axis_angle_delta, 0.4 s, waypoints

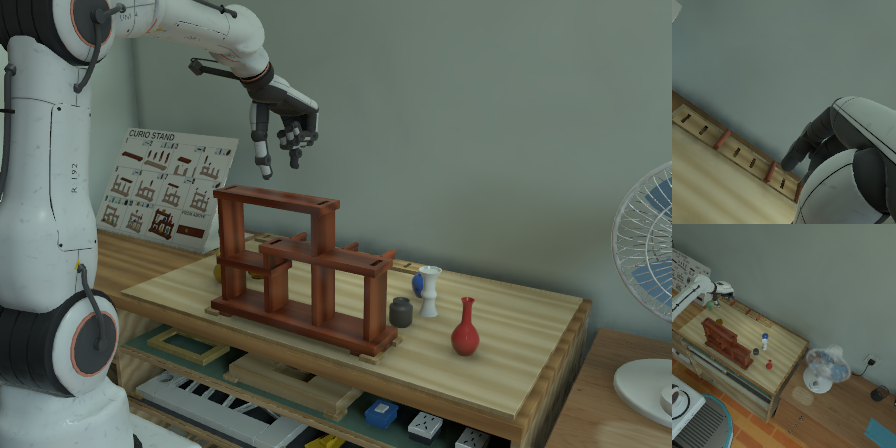R 673 131 254, 6 -1 -100, 100 0 6, 45, tips 22 21 176, 21 112 178, 9 62 106, -14 57 94, -30 55 84. Base. Camera -297 -606 475, 82 51 -28, 53 -85 0

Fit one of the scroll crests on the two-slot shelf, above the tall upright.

position: 10.6 5.4 -8.8; rotation: 0.38 -0.92 -0.03 0.9; gripper: 4.5; thumb: 0.0 0.0 0.0; index: 0.0 0.1 0.0; middle: 0.0 0.0 0.0; ring: 0.0 0.0 -0.1; little: 0.0 0.0 0.0
base: 0.0 0.0 0.0
